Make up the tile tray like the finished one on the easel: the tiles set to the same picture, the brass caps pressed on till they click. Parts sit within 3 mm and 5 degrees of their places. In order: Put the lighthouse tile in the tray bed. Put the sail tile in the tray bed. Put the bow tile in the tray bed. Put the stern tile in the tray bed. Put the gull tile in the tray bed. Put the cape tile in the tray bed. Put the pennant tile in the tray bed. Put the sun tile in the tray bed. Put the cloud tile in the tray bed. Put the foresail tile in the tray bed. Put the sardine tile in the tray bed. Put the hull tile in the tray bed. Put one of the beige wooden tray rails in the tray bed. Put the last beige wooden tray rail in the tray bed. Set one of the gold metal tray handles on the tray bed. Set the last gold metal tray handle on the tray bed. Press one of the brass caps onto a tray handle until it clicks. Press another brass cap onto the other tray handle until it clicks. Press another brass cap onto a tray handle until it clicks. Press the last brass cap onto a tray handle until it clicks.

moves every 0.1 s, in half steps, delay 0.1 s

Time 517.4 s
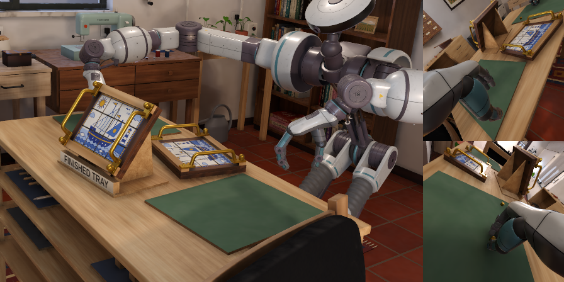C520 R401671781501600497527497404010t521539654i530569655m506569655e479604871 L573648631500600500600500505066t521485653i530399655m505399654e713597637

Rt500507498i500499499m500498499
Rt501512498i499498499m500496499
Rt502516496i499495498m500494498
Rt502516496i499493498
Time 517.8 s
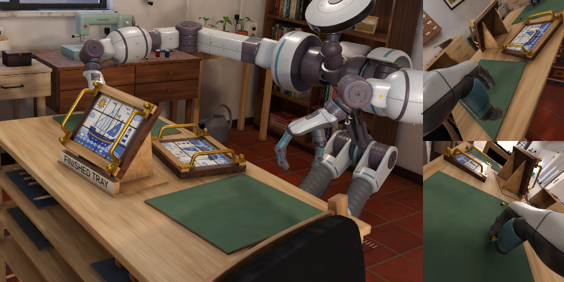C520 R401671781501600497527497404009t521539654i530568655m506569655e479604871 L573648631500600500600500505066t521485653i530399655m505399654e713597637

Rt501514496i500492497
Ri500493497
R500502500
hold
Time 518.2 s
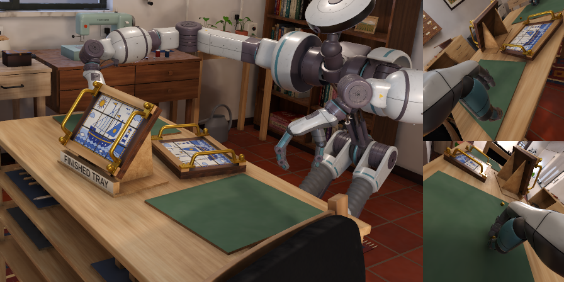C520 R401671781501600497527496404007t521541654i530568654m506569655e479604871 L573648631500600500600500505066t521485653i530399655m505399654e713597637

R500500497
R500498497
R501496498t500512497i500495498
R500494500t500510498i500496499
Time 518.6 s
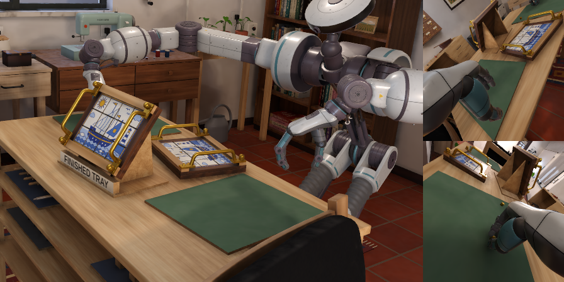C520 R401671781501600496527496404007t521541654i530568654m506569655e479604871 L573648631500600500600500505066t521485653i530399655m505399654e713597637

R500492500
R500490500t500510497i499495498
R500490500
R500492500
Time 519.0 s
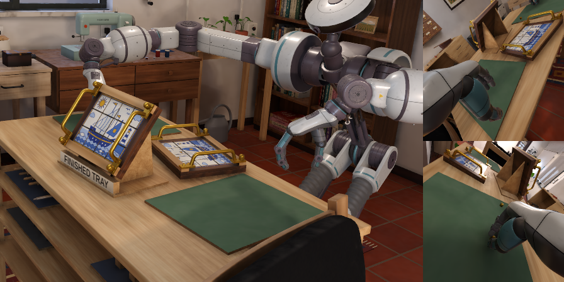C520 R401669781501600496527496404007t521541654i530568654m506569655e479603871 L573648631500600500600500505066t521485653i530399655m505399654e713597637

hold
R499498502
hold
hold
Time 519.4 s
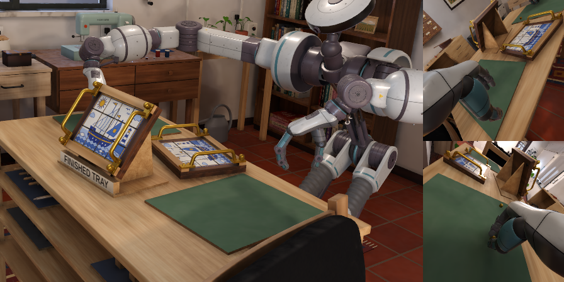C520 R401669781501600496527496404008t521541654i530568654m506569655e479603871 L573648631500600500600500505066t521485653i530399655m505399654e713597637

hold
R501494498
R501490498
R500486500
R499482502
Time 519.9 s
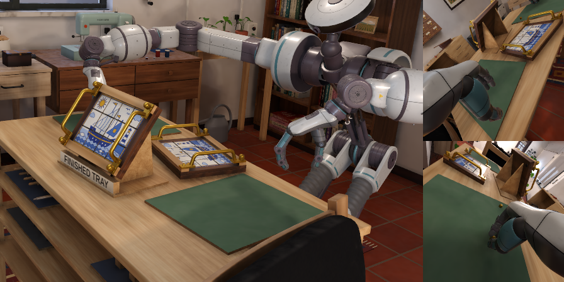C520 R401667781501600496527496404008t521541654i530568654m506569655e479603871 L573648631500600500600500505066t521485653i530399655m505399654e713597637

R499476502
R500470500
R501464498
R503460495
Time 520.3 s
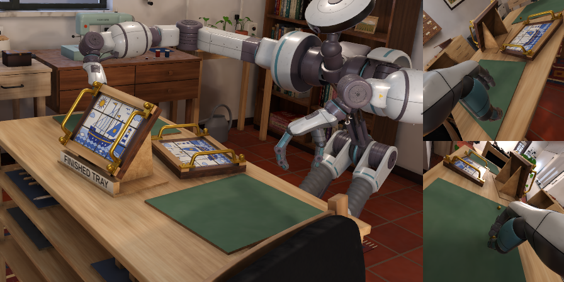C520 R401663781501600496527496404008t521541654i530568654m506569655e479602871 L573648631500600500600500505066t521485653i530399655m505399654e713597637

R510464490
R514468483
R521474478500498503500
R528482471
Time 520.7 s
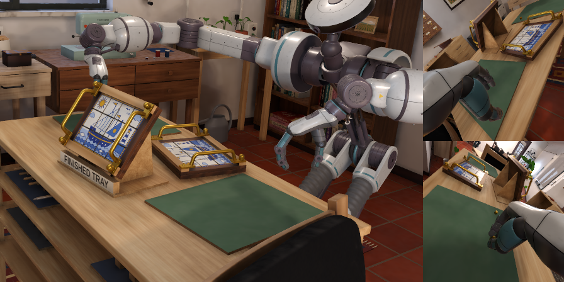C520 R403654778501600496527496404008t521541654i530568654m506569655e480600872 L573648631500600500600500505066t521485653i530399655m505399654e713597637

R536490462
R543496457e503508507
R547498450499498502500
R552502444
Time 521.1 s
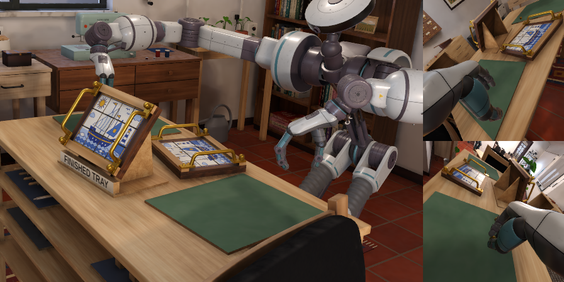C520 R411652770499600497528497404008t521541654i530568654m506569655e480601873 L573648631500600500600500505066t521485653i530399655m505399654e713597637

R555502439499498502500
R560502435t499511497m501494497
R563500434499498502500t499512497i500494498
R566500434498498503500t499513497
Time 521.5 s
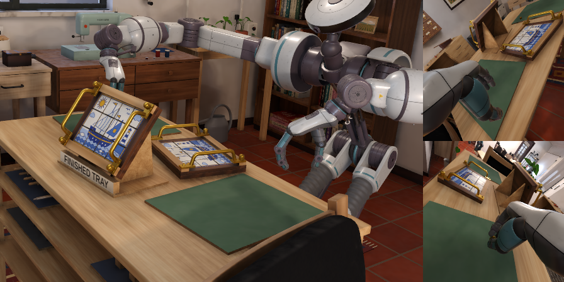C520 R423653756498600497529498404007t521541654i530568654m506569655e479599871 L573648631500600500600500505066t521485653i530399655m505399654e713597637

R567498432t500513496m500493497
R567496430499498502500
R564498430499498502500t500513496e488492475
R564500433
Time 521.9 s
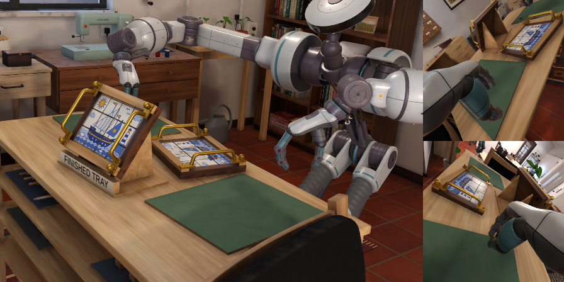C520 R436652744496600496530498405007t521541654i530568654m505569655e478597868 L573648631500600500600500505066t521485653i530399655m505399654e713597637

R560500439499498502500
R556498444498498503500
R548500449
R543500452
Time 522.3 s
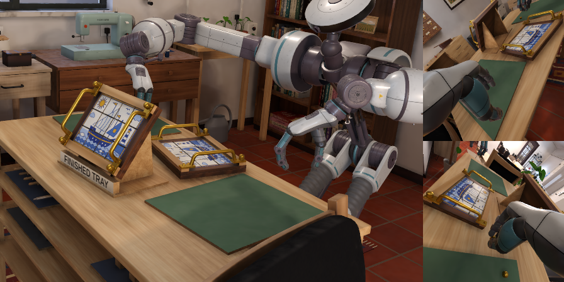C520 R449652730494600496531498405007t521541653i530568654m505569655e476594862 L573648631500600500600500505066t521485653i530399655m505399654e713597637

R539500459
R535502464499498502500
R528504471
R523506477
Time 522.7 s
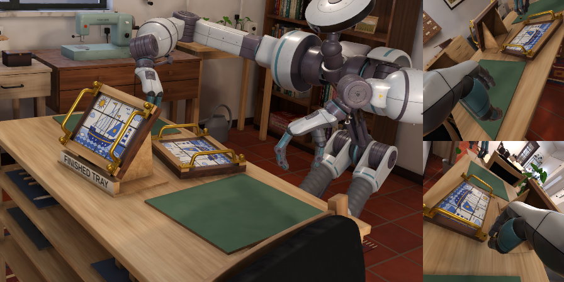C520 R458652720493600496532498405007t521541653i530568654m505569655e474591855 L573648631500600500600500505066t521485653i530399655m505399654e713597637

R516512484
R510516490
R503518495
R501516498
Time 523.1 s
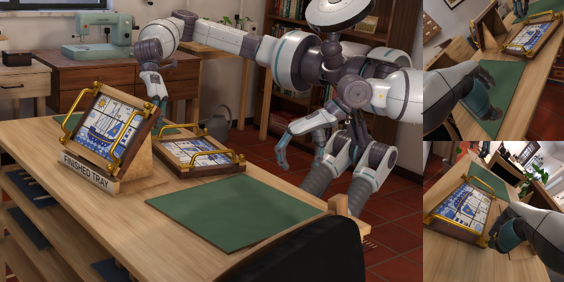C520 R461655717493600496532498405007t521541653i530568654m505569655e473590853 L573648631500600500600500505066t521485653i530399655m505399654e713597637

R500514500
R498510499
R498508499
R500506500
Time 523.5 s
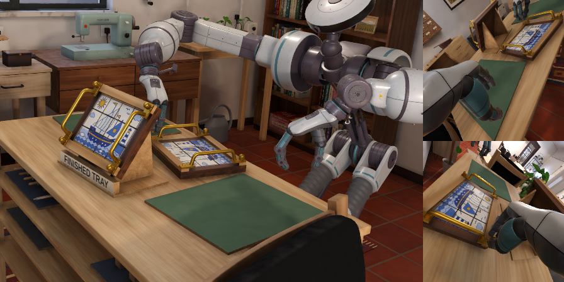C520 R461658717493600495532498405007t521541653i530568654m505569655e473591853 L573648631500600500600500505066t521485653i530399655m505399654e713597637

hold
hold
Rm501492496
hold
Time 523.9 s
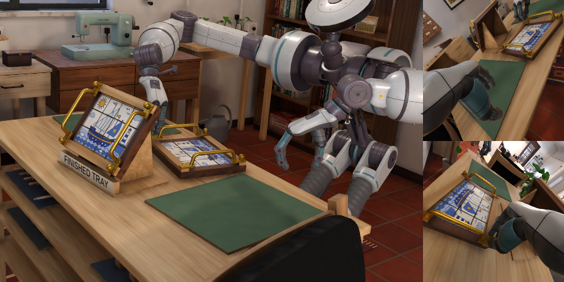C520 R461659717493600495532498405007t521541653i530568654m505569655e473591853 L573648631500600500600500505066t521485653i530399655m505399654e713597637

hold
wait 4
R502502504497500500500
R504502505496500499500
R502504504496500499500
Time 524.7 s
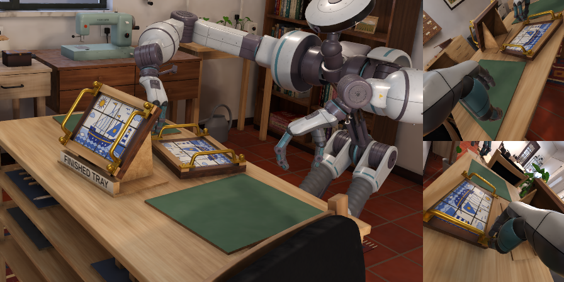C520 R461659717493600494532497405007t521541653i530568654m505569655e473592854 L573648631500600500600500505066t521485653i530399655m505399654e713597637

R500506503
R500506503
R499506502
hold
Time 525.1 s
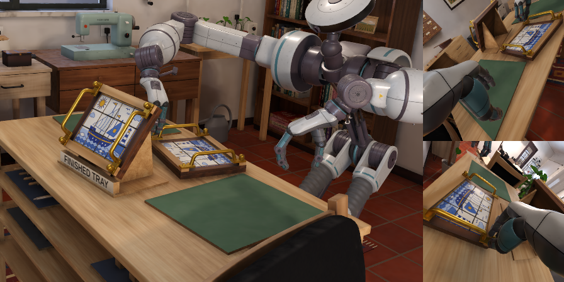C520 R461660718493600493532495405007t521541653i530568654m505569655e473593855 L573648631500600500600500505066t521485653i530399655m505399654e713597637

R500504500e499510502
R503504500
R500506500
R500504500
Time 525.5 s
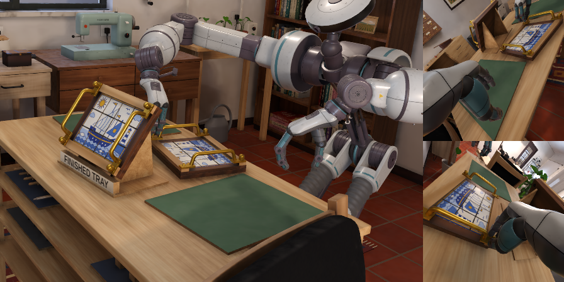C520 R462661718493600493532495405007t521541653i530568654m505569655e473594855 L573648631500600500600500505066t521485653i530399655m505399654e713597637

R500504500
R500504500
R500504500
hold
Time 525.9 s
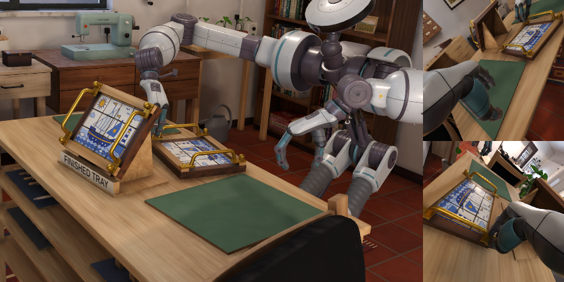C520 R461662718493600493532495405007t521541653i530568654m505569655e473594855 L573648631500600500600500505066t521485653i530399655m505399654e713597637

hold
hold
Rt500519494i499489496m501490495
R500502503t501527490i499484493m501487493
Rt502528490
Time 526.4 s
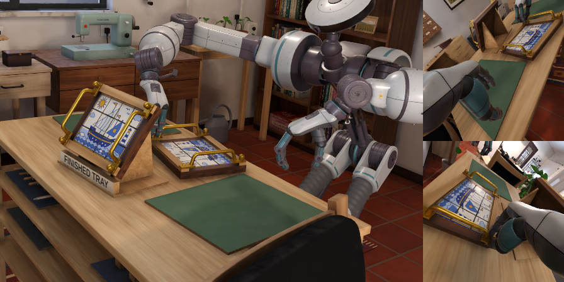C520 R461662718493600493532495405006t521542653i530567654m506569655e473594855 L573648631500600500600500505066t521485653i530399655m505399654e713597637

R499504502
R500504500
R500504500t501521493i500490496m502488494
R500502500t501519494i500492497m502489495
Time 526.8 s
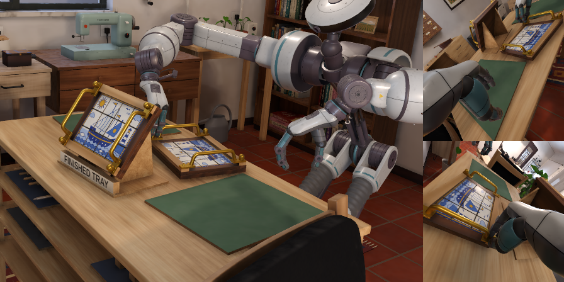C520 R461663718493600493532495405005t521543653i530566653m505569654e473595855 L573648631500600500600500505066t521485653i530399655m505399654e713597637

R500504500
Rt501522493i499490496m501487494
R500506500t501525491i498488495m501486493
R502508501t502527489i498487494m501485492
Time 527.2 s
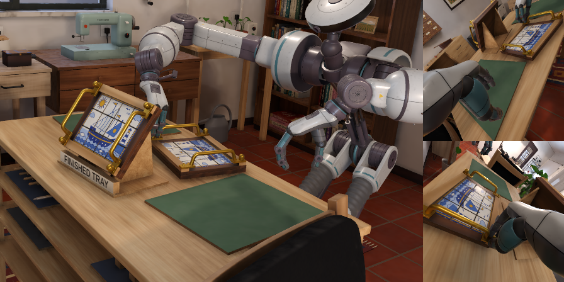C520 R461663718493599493532495405005t521542653i531566653m506570655e473595855 L573648631500600500600500505066t521485653i530399655m505399654e713597637

R502508501t502527490
R500510500m500486493
R499510502
R499512502
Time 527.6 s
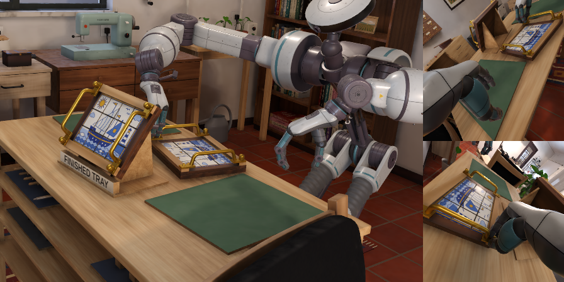C520 R462663718493599493532495405005t520542653i529565653m506570655e473595855 L573648631500600500600500505066t521485653i530399655m505399654e713597637

Rt504527490i500488495m501485492
R500512500
hold
hold
R497508500t504524491i499492496m503487494
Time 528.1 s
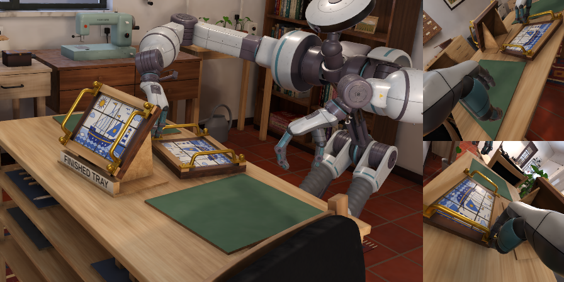C520 R462663718493599493532495405003t519543653i530564653m504569654e473595855 L573648631500600500600500505066t521485653i530399655m505399654e713597637

Rt503520494i500495498m503489495
R498504499t502516495i500496499m502489495
R500502500t502514496i500497499m501489495
Rt501513496i499498499m500490495
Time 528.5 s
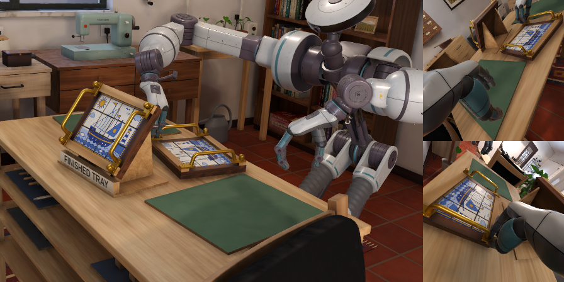C520 R461663718493599493532495405005t520543653i530565653m506571655e473595855 L573648631500600500600500505066t521485653i530399655m505399654e713597637

R500502500t501512497m501490496
R500500500t501511497i499499500
Rt502510497m501491496
R500498500t501508498i499500500m500492496
Rt501507498i500501500m500493497
R500496500m501493497
Rm501492497
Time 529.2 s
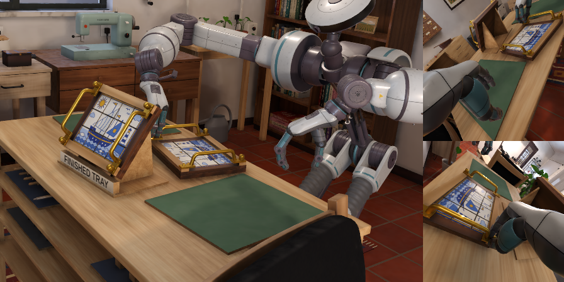C520 R461663718493600493532495405006t520542653i530566653m505571655e473594855 L573648631500600500600500505066t521485653i530399655m505399654e713597637

R498496499m501493497
R500494500t501508498i500499500m501492496
Rm501491496
Rt501509498i499498499
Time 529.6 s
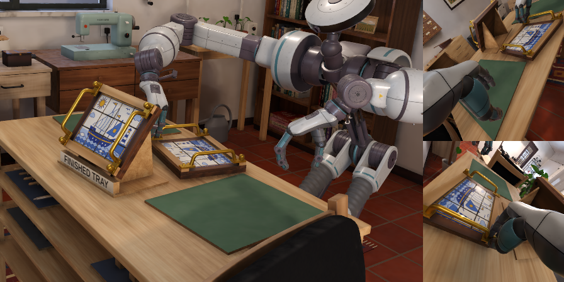C520 R461663718493600493532495405006t521542653i530567654m505571655e473594855 L573648631500600500600500505066t521485653i530399655m505399654e713597637

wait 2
Rt500504499i500499500m501496498
Rt500500499i501500500m500499500
Rt500499500m500501500
Ri500501500
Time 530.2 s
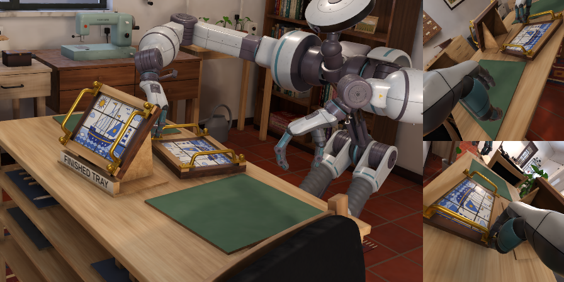C520 R461662718493600493532495405008t521541653i531567654m505572656e473594855 L573648631500600500600500505066t521485653i530399655m505399654e713597637

R500500500t500499500m500501499
Rt500499500i500502500m500501500
Rt500496500i500506500m500505500
Rt500493500i499513500m500509500
Rt500491500i499514501m501511499
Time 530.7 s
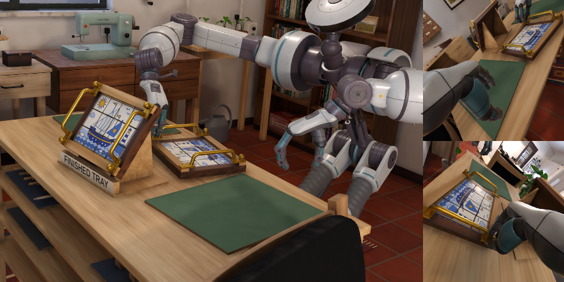C520 R461662718493600493532495405015t521538653i530572654m505576655e473594855 L573648631500600500600500505066t521485653i530399655m505399654e713597637

hold
Rt500497500
hold
hold
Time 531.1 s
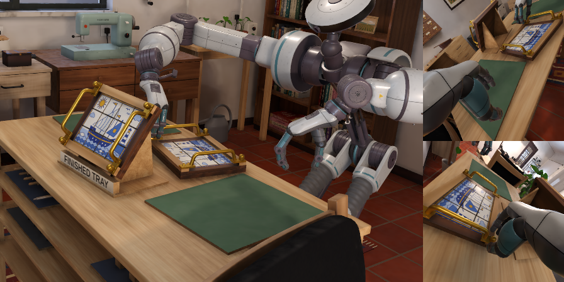C520 R461662718493600493532495405034t521531653i529585655m506585655e473594855 L573648631500600500600500505066t521485653i530399655m505399654e713597637

Ri500501500
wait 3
R500496500
R500492500
R500486500
R500482500
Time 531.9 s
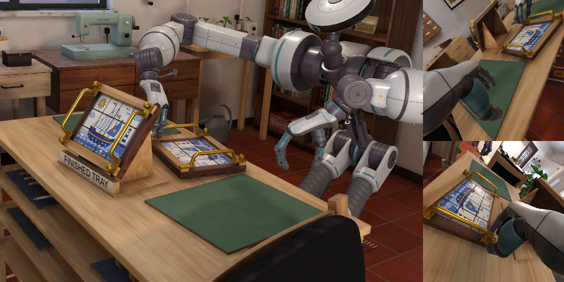C520 R461661718493600493532495405034t521531653i529585655m506585655e473594855 L573648631500600500600500505066t521485653i530399655m505399654e713597637

R499474502
R496470502
R487472505
R477480508
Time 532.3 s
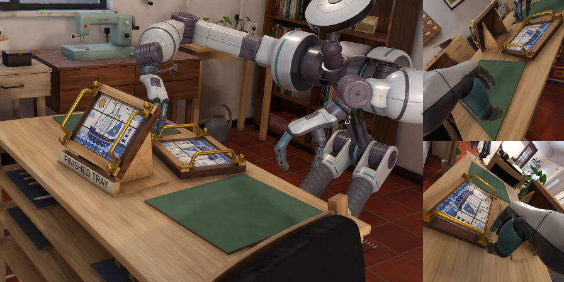C520 R461656718493599493532495405034t521531653i529585655m506585655e473593856 L573648631500600500600500505066t521485653i530399655m505399654e713597637

R465490512501502498500
R454498514
R444502517501504498500
R433502522502508497500
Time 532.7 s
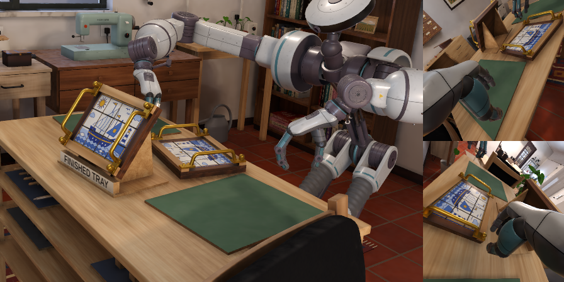C520 R453654721494600493531495405034t521531653i529585655m506585655e474593856 L573648631500600500600500505066t521485653i530399655m505399654e713597637

R423500526502512494500
R416500529502512494500
R414500528503512495500e496510492
R418500526503510495500e495508487
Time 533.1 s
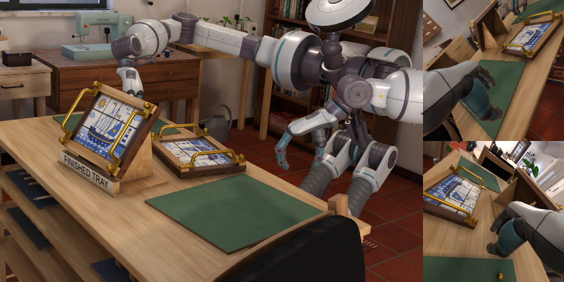C520 R438654726498600494524495403034t521531653i529585655m506585655e473593856 L573648631500600500600500505066t521485653i530399655m505399654e713597637

R428504523502508497500
R437504520501508498500
R449510518
R459518517
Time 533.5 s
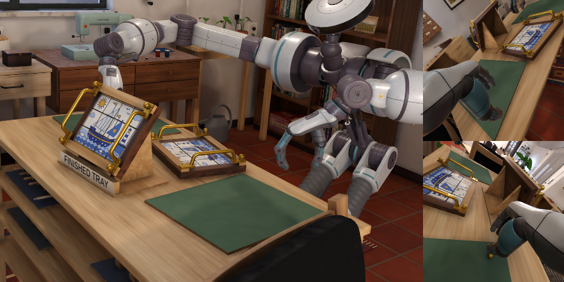C520 R421654731501600496517496402034t521531653i529585655m506585655e472595853 L573648631500600500600500505066t521485653i530399655m505399654e713598637

R468524511
R477530506
R486536502
R496536502
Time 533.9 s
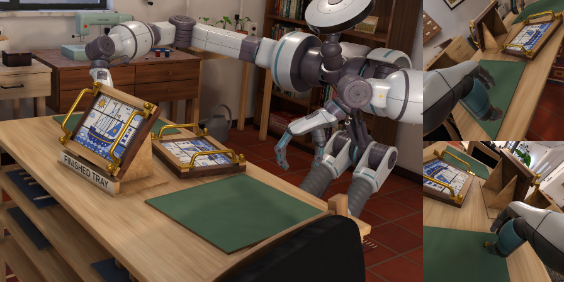C520 R415659733501600496517496402034t521531653i529585655m506585655e471596851 L573648631500600500600500505066t521485653i530399655m505399654e713598637

R499534502
R500528500
R498524499
R500522500
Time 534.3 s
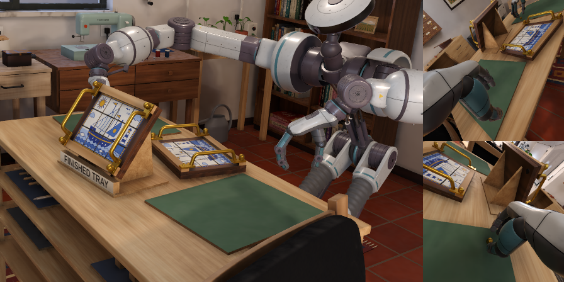C520 R414666734500600496517496402034t521531653i529585655m506585655e471598850 L573648631500600500600500505066t521485653i530399655m505399654e713598637

R500518500
R500514500
R500508500
R500506500
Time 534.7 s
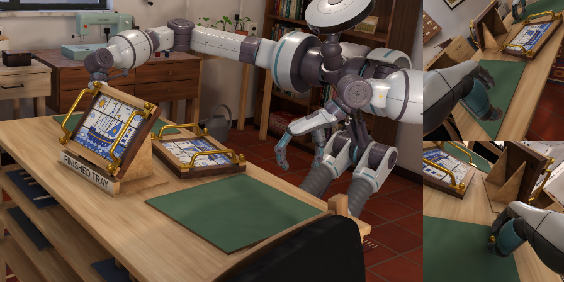C520 R414670733500600496517496402034t521531653i529585655m506585655e471599850 L573648631500600500600500505066t521485653i530399655m505399654e713598637

hold
hold
hold
R502502501
hold
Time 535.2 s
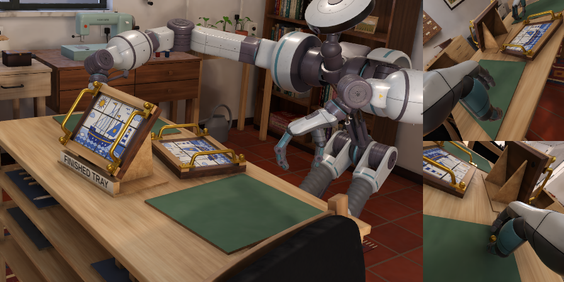C520 R414671733500600496517496402034t521531653i529585655m506585655e471600850 L573648631500600500600500505066t521485653i530399655m505399654e713598637

R502504501
Rt501500500
hold
R500504500t501500500
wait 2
Rt501504500i500496500m500496500
Rt501505500i500494500m500495500
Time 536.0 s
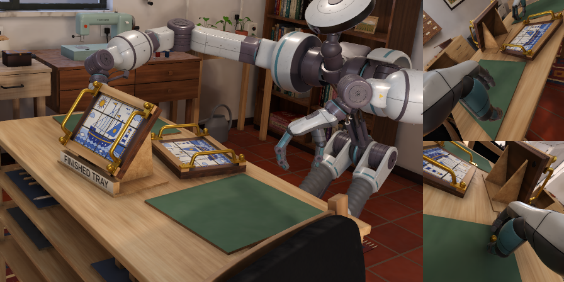C520 R415671734500600496517496402033t521531653i529585655m506585655e471600850 L573648631500600500600500505066t521485653i530399655m505399654e713598637

Rt501506500i500494500m500495500
R501504498t501506500i500494500m500495500
Rt501507500i500494500m500495500
Rt501508499i500494500m500495500
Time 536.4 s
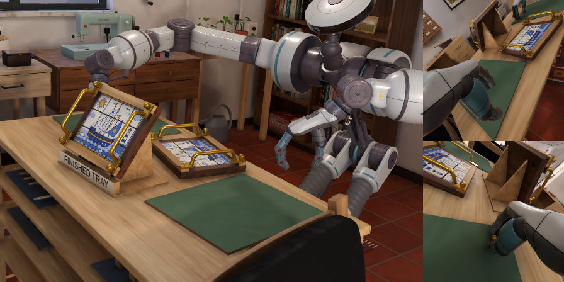C520 R415671734500600497517497402022t521534654i529576655m506577655e471600850 L573648631500600500600500505066t521485653i530399655m505399654e713598637

Rt501509499i500494500m500495500
Rt500508499i500494500m500495500
Rt500507500i500493500m500494500
Rt500507499i500494499m500494499
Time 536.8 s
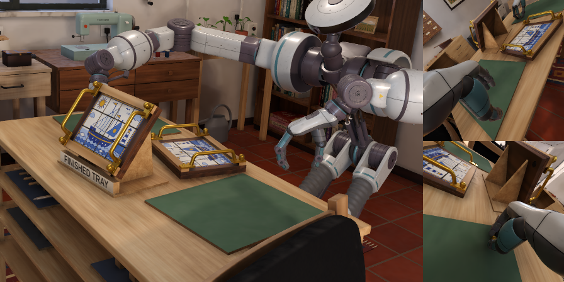C520 R415671734500600497517497402010t521539654i530569656m506571655e471600850 L573648631500600500600500505066t521485653i530399655m505399654e713598637

Rt501505498i500497498m500499499
Rt501510497i500496498m500499499
Rt502515495i500494497m500498498
Ri500493498m500497498
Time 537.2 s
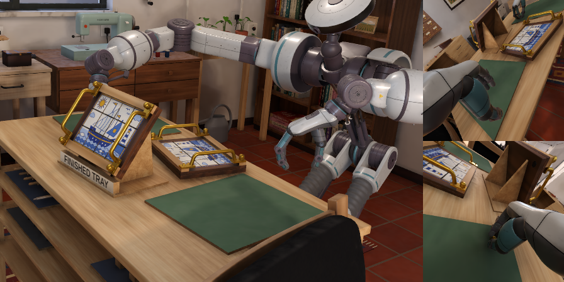C520 R415671734500600497517497402008t521540654i530567655m506571655e471600850 L573648631500600500600500505066t521485653i530399655m505399654e713598637

Rm500495498
Rt501512497i499492498
Ri499493497
R500502500
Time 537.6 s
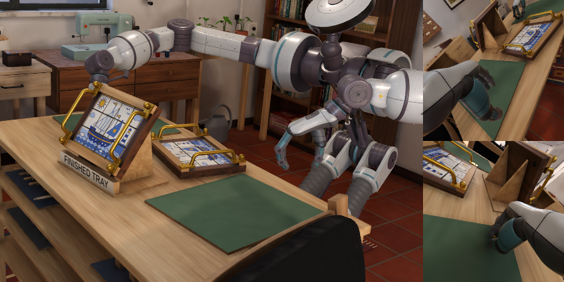C520 R415671734500600496517496402006t521542653i530566655m505571655e471600850 L573648631500600500600500505066t521485653i530399655m505399654e713598637

hold
R500500500
R498498499
R498496499t501510497i500495498
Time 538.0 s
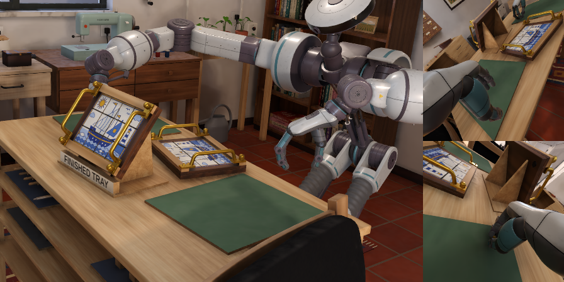C520 R415671734500600496517496402006t521542653i530566654m505571655e471600850 L573648631500600500600500505066t521485653i530399655m505399654e713598637

R500494500t501508498i500496499m501496498
R500494500
R500492500
R500490500
